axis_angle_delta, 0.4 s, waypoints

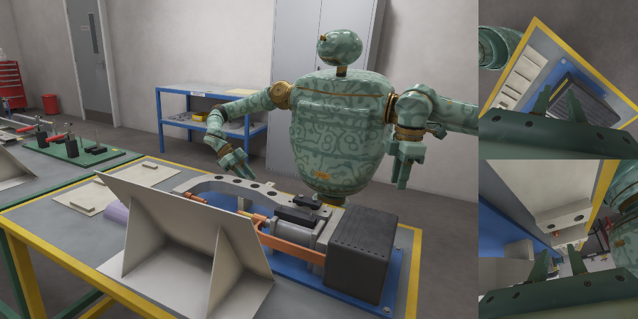R 391 -194 62, -6 77 -64, -100 -5 4, 35. L 423 300 205, 0 0 -100, 87 50 0, 30. Base. Camera 1274 388 545, -76 -54 -36, -59 81 2

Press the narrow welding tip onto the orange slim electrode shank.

right position: -0.2 -0.1 -2.4; rotation: 0.05 -0.73 0.68 3.4
left position: 0.1 0.0 0.1; rotation: -0.67 -0.19 0.71 0.3
base: 0.0 0.0 0.0
